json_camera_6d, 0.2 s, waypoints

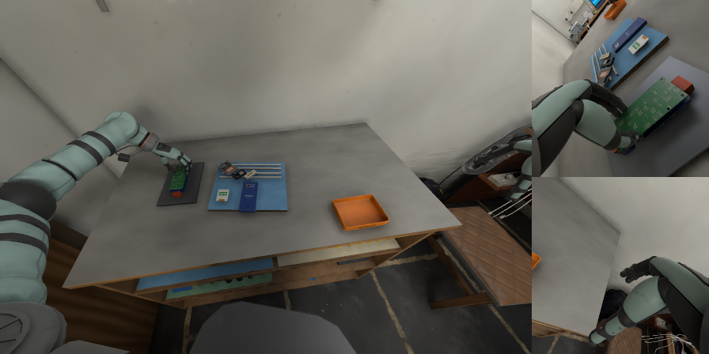R 488 0 375, 2 66 75, 15 -75 65, 81, tips 13 -10 103, 18 89 104, 3 90 105. L -313 -25 644, 2 68 74, -100 8 -4, 32, tips 13 -18 104, 18 -61 105, 3 -63 105. Base. Head 8 41. Camera 509, -2 -66 -75
{"right": {"position": [0.488, 0.000, 0.375], "rotation": [-0.989, -0.097, 0.111, 0.146, -0.749, 0.646], "gripper": 0.081, "thumb": [0.013, -0.010, 0.103], "index": [0.018, 0.089, 0.104], "middle": [0.003, 0.090, 0.105]}, "left": {"position": [-0.313, -0.025, 0.644], "rotation": [0.085, 0.732, -0.676, -0.996, 0.079, -0.040], "gripper": 0.032, "thumb": [0.013, -0.018, 0.104], "index": [0.018, -0.061, 0.105], "middle": [0.003, -0.063, 0.105]}, "base": [0.000, 0.000, 0.000], "head": [0.148, 0.718]}

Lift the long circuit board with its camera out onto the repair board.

{"right": {"position": [0.488, 0.000, 0.375], "rotation": [-0.989, -0.096, 0.111, 0.146, -0.749, 0.646], "gripper": 0.081, "thumb": [0.013, -0.010, 0.103], "index": [0.018, 0.089, 0.104], "middle": [0.003, 0.090, 0.105]}, "left": {"position": [-0.313, -0.027, 0.642], "rotation": [0.088, 0.745, -0.662, -0.996, 0.082, -0.040], "gripper": 0.017, "thumb": [0.014, -0.026, 0.102], "index": [0.018, -0.056, 0.104], "middle": [0.003, -0.060, 0.105]}, "base": [0.000, 0.000, 0.000], "head": [0.147, 0.718]}
